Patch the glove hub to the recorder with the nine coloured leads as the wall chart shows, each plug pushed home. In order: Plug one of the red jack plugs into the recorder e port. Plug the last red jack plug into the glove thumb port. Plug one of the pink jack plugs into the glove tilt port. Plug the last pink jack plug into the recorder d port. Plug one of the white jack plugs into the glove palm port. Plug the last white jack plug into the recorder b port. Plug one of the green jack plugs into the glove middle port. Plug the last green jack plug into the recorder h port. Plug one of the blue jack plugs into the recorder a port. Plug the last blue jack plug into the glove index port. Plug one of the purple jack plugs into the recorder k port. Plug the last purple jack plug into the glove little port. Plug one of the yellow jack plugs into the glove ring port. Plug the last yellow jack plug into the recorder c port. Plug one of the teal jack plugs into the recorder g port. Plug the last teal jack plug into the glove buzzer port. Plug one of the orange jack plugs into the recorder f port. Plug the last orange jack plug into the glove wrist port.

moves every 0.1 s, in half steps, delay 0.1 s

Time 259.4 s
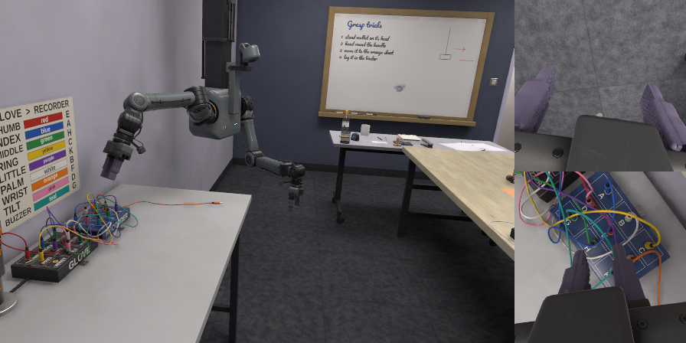C517 R369613585472587460417500556027e436548671 L561707769500600500457500410094e502655838

B531495483
B537494480
B542493477
B547492475
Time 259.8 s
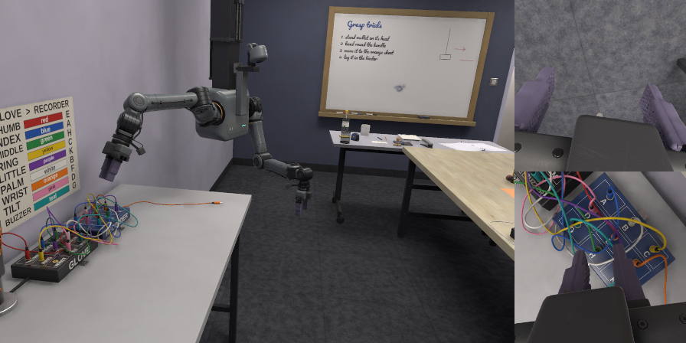C517 R368613581470587461420500560027e440548664 L571707754500600500452500412094e514655827

B552491473
B556490470
B559489468
B563488466
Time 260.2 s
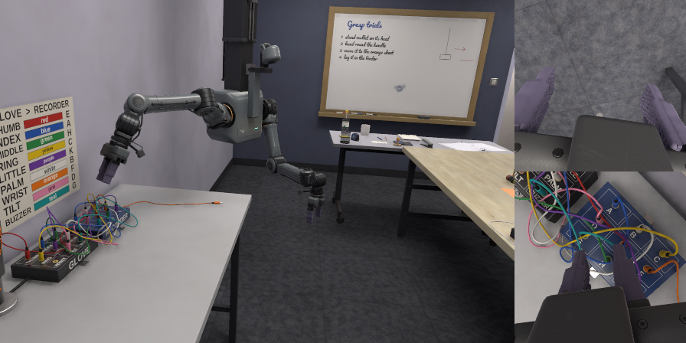C517 R368613575467587464426500567027e446548651 L585707728500600500444500417094e534655808

B565488465
B567488464
B569488463
R500500500 B570487462
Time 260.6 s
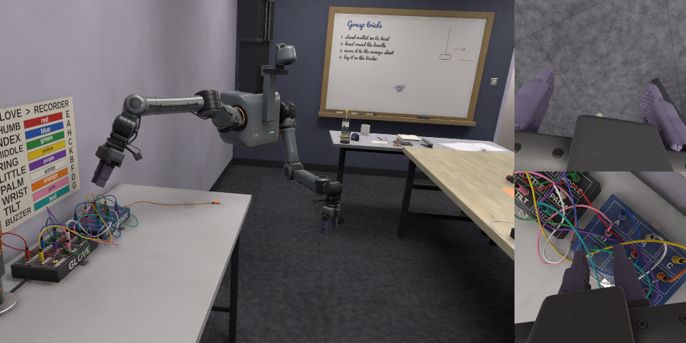C517 R367612567464587467433500574027e452548634 L597707700500600500437500423094e557655780

B570487462
B570487462
B569487463
B567488464
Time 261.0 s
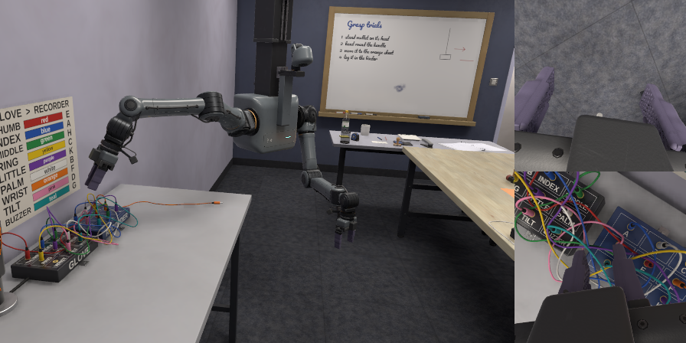C517 R364612558460587472443500582027e457548616 L610707659500600500427500432094e578655748

B565488465
B563489466
B560489467
B556490469
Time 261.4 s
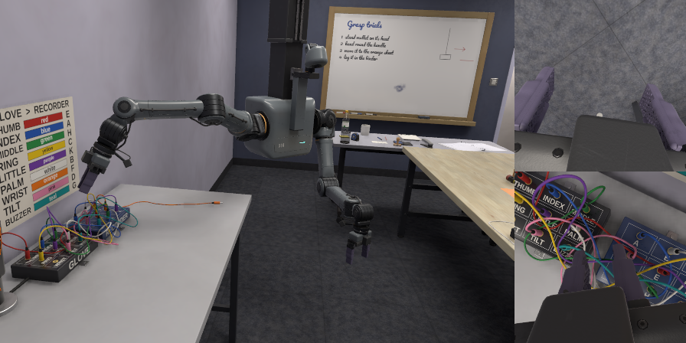C517 R361612552457587476451500587027e459548598 L615707628500600500421500439094e594655716

B552491472
B548492475
B543493477
B537494480
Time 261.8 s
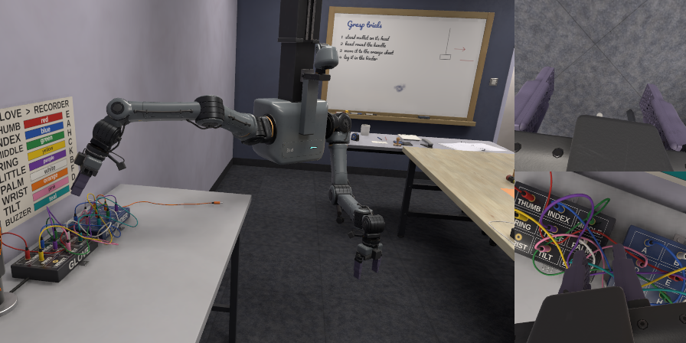C517 R357612545455587481460500592027e459548583 L618707597500600500415500447094e604655689

B532495483
B526495486
B519496489
B513498493
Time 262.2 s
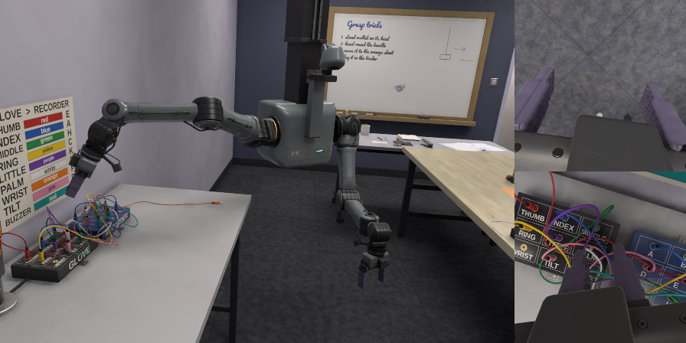C517 R355612542454587483464500593027e459548574 L618707582500600500413500451094e609655672

B507500496
hold
hold
hold
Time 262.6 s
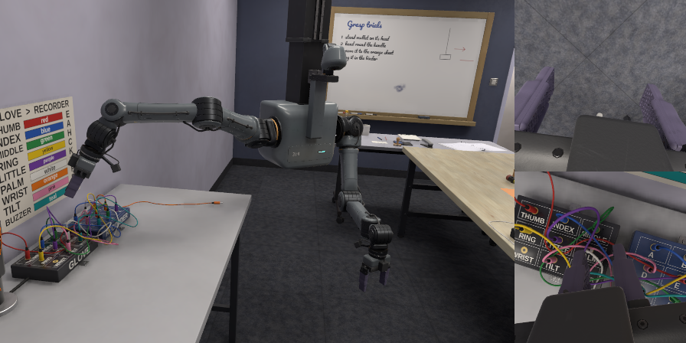C517 R355613542454587483466500594027e459548572 L618707578500600500412500452094e610655668

hold
hold
hold
hold
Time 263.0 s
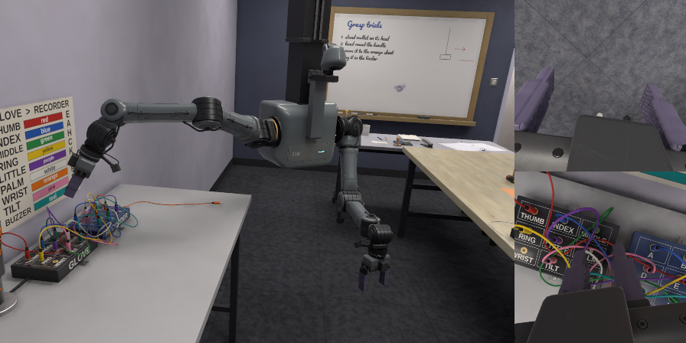C517 R354612542454587483466500594027e459548572 L618707578500600500412500452094e610655668

hold
hold
R511502510502500494500
R527506526504502487500
R546510547506504481500
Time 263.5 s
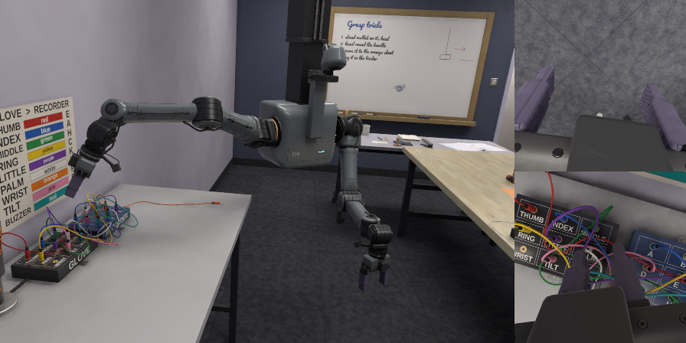C517 R355612542454587484466500594027e459547572 L618707578500600500412500452094e610655668

R563514565508504475503
R573516573509504473500
R576516576509506473500e518476502
R578516577509506472500e513464511
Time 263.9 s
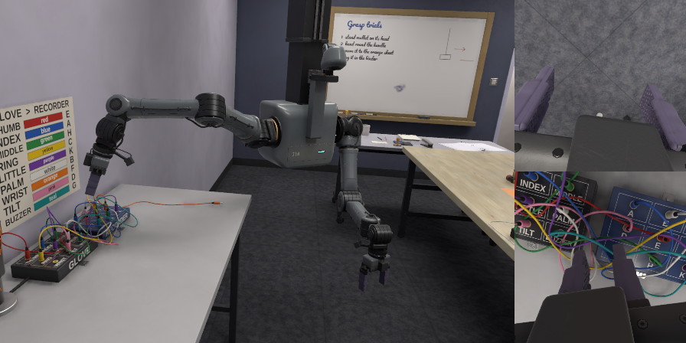C517 R366615554468594489468500595027e462544572 L618707578500600500412500452094e610655668

R578516577509504472500e511454518
R577516578509504472500e506450525
R579518579509504472500e503460522
R579518579509504472500e501466523
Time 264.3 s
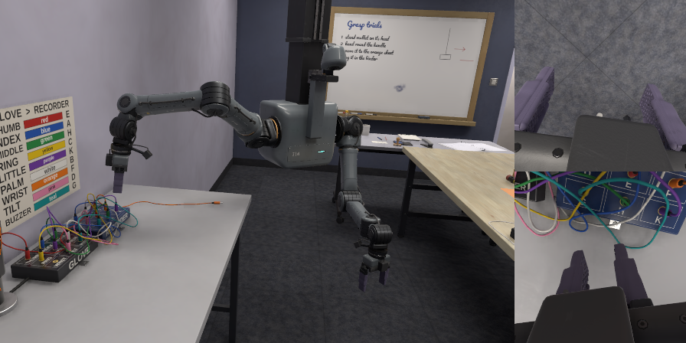C517 R385619573490599497472500596030e465535575 L618707578500600500412500452094e610655668

R580516577509504472500e497474520
R578516577508506471500e493476521
R577518578508506471500e491478522
R579518579508504471500e489490515
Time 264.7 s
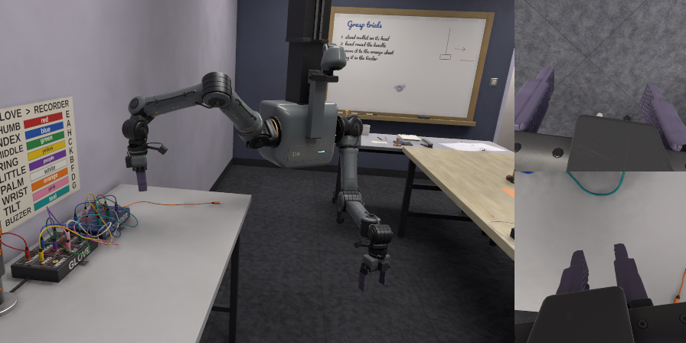C517 R400622587508600502475500597030e466528579 L618707578500600500412500452094e610655668

R580518577508504471500e486498510
R578518577508504471500e481492519
R576520576508504469500e477496518
R576520576508504471500e472512508
